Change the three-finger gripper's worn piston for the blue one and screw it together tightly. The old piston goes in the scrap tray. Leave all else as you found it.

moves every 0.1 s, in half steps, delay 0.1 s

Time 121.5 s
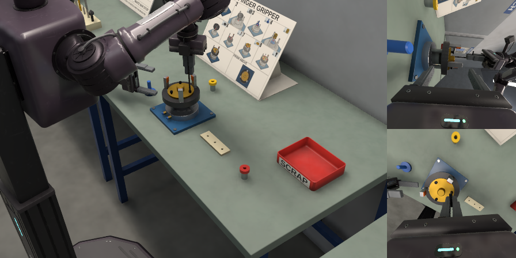C539 R489699565500600500600500492005e502603496 L458716579589500454500400500085e349654618

R493500496500384500500e481472507
R494500493500384500500
R496500493500384500500e481472505
R495500491502384499500e481470505
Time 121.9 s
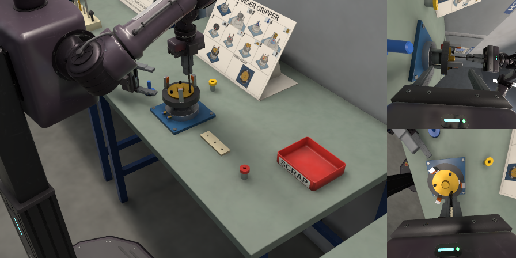C539 R487699564500600500569500572005e499597496 L458716579589500454500400500085e349654618

R497500490502384499500e481472505
R499500490499384498500e488486503
R500500492499384498500e497498503
R502500491500384500500e500500500
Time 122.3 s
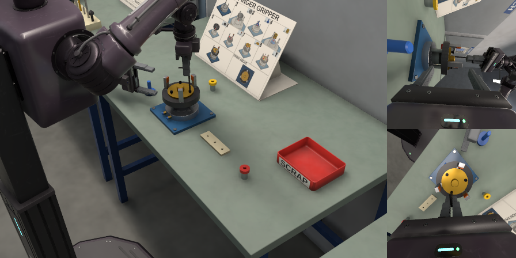C539 R487699563500600500488500599005e496593496 L458716579589500454500400500085e349654618

R504500491500384500500e503502497
R506500492502384499500e501500498
R506500492502384499500e501500498
R507500494502384499500e496496501
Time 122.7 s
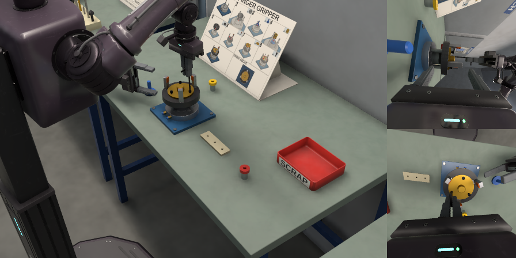C539 R488699561500600500416500554005e496592495 L458716579589500454500400500085e349654618

R507500496502384499500e497498503
R506500498502384499500e495498505
R506500500502384499500e500504506
R507500502502384499500e505510505
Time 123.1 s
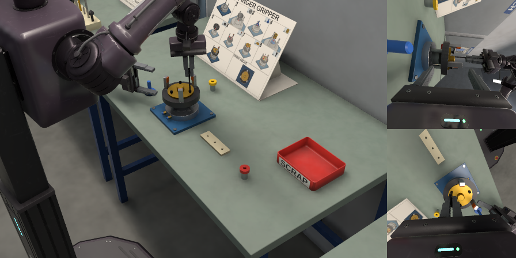C539 R489699561500600500405500469005e496591495 L458716579589500454500400500085e349654618

R505500503502384499500e505512505
R503500503502384499500e509518504
R501500504502384499500
R501500504500384500500
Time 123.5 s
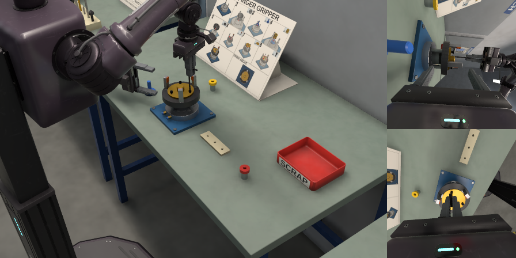C539 R490699562500600500464500407005e496592495 L458716579589500454500400500085e349654618

R499500504500392500500
R499494502500432500500
R499488498500484500500
R498488494502546501500
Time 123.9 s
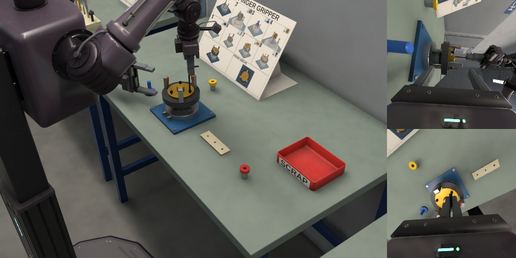C539 R490698563500600499513499401005e493589497 L458716579589500454500400500085e349654618

R499494490502594501500
R499498490500612500500
R497500490500616500500
R496500493500616500500
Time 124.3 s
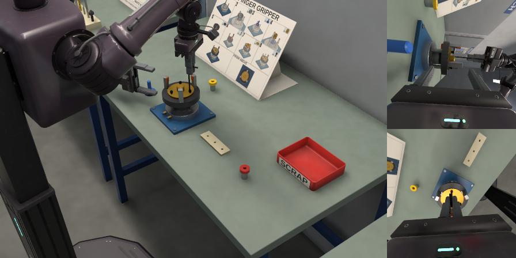C539 R490697562500600500439500421005e498594494 L458716579589500454500400500085e349654618

R494498493500616500500
R494498493500616500500
R494500493500616500500e513524501
R495500495500616500500e505516505
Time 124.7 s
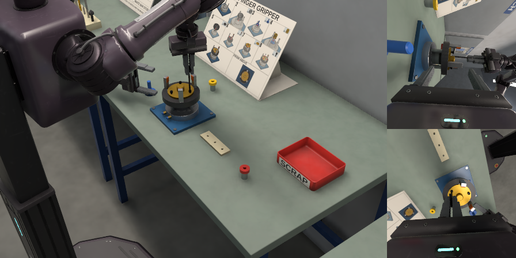C539 R489697561500600500400500497005e503600492 L458716579589500454500400500085e349654618

R493498498500616500500
R492498500500616500500
R494498502500616500500e504516507
R496500501500616500500e496502509
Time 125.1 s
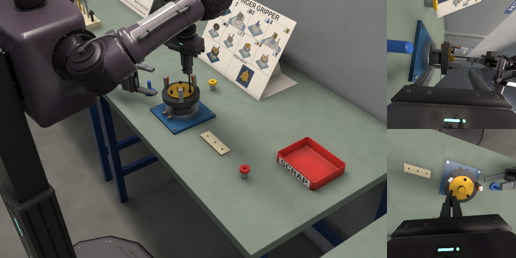C539 R488697562500600500434500575005e504604493 L458716579589500454500400500085e349654618

R496500501500616500500e496502509
R497498503500616500500e496500509
R499498504500616500500e496502509
R501500504500618500500e496500509
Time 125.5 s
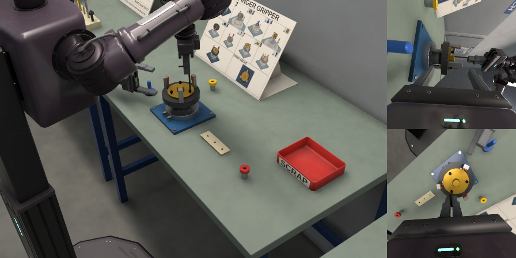C539 R487697563500600500517500599005e503604494 L458716579589500454500400500085e349654618

R501500502501616502500e498502507
R502498501500616500500e497500505
R504498501500616500500e498504507
R506498500500616500500e498502507
